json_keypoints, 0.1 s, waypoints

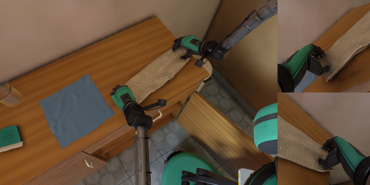R 314 -618 827, 28 -16 -95, 80 -51 32, 38, tips 15 21 124, 21 74 125, 4 75 125, -13 75 122, -27 76 109. L 505 -324 830, 21 -23 -95, -63 71 -31, 38, tips 15 -22 124, 21 -74 125, 4 -75 125, -12 -75 122, -28 -77 109. Camera 372 -41 1518, 11 -42 -90, -97 -24 -1
{"right": {"points": [280.2, -598.7, 940.8, 290.9, -603.2, 817.9, 337.2, -632.8, 836.7], "thumb": [14.8, 21.5, 123.8], "index": [21.2, 74.3, 125.2], "middle": [3.9, 74.7, 125.2], "ring": [-12.7, 75.1, 121.8], "little": [-27.3, 76.5, 108.8]}, "left": {"points": [480.0, -297.1, 944.0, 486.4, -303.8, 820.9, 523.0, -345.1, 838.7], "thumb": [15.2, -21.6, 123.8], "index": [21.3, -74.4, 125.1], "middle": [3.9, -74.7, 125.1], "ring": [-12.4, -74.8, 121.7], "little": [-27.7, -77.1, 109.4]}}

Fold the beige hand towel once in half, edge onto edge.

{"right": {"points": [253.4, -571.9, 934.2, 260.5, -574.2, 810.3, 311.2, -606.0, 829.8], "thumb": [15.1, 16.1, 124.9], "middle": [4.0, 75.2, 125.4], "ring": [-12.7, 75.2, 121.9], "little": [-27.2, 76.5, 108.8]}, "left": {"points": [471.1, -283.9, 939.7, 475.7, -288.2, 815.9, 515.2, -332.8, 834.6], "thumb": [14.4, -16.7, 124.2], "index": [21.4, -74.6, 125.2], "middle": [3.9, -75.1, 125.1], "ring": [-12.7, -74.5, 121.6], "little": [-27.7, -77.2, 109.4]}}
